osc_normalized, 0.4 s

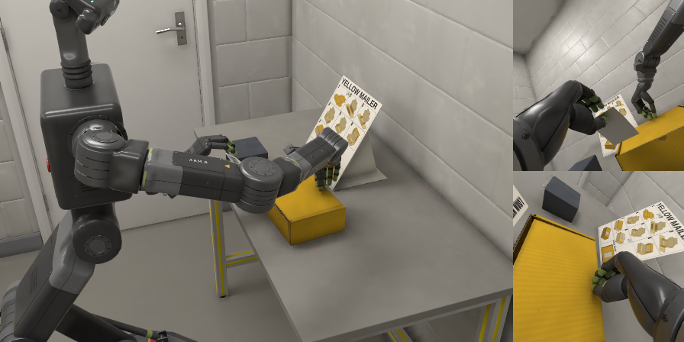R 593 -12 896, 2 5 -100, 33 94 5, 3, tips 15 38 124, 21 56 126, 4 56 125, -12 56 122, -28 58 109. L 357 63 991, 93 4 -37, -37 -2 -93, 16, tips 15 -31 125, 21 -62 125, 4 -62 125, -12 -63 121, -27 -65 109. Base. Camera 24 -1335 1802, 24 82 -51, 96 -29 -3

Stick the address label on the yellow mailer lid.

[0.000, 0.000, 0.000, 0.000, 0.000, 0.000, 0.88, 0.005, -0.007, 0.006, 0.000, 0.000, 0.000, 0.000, 0.000, 0.000, 0.000, 0.000, 0.000, 0.000, 0.000, 0.000, -0.026, 0.043, 0.005, 0.000, 0.009, -0.001, 0.66, 0.000, 0.000, 0.000, 0.000, 0.000, 0.000, 0.000, 0.000, 0.000, 0.000, 0.000, 0.000, 0.000, 0.000, 0.000, 0.000, 0.000, 0.000]
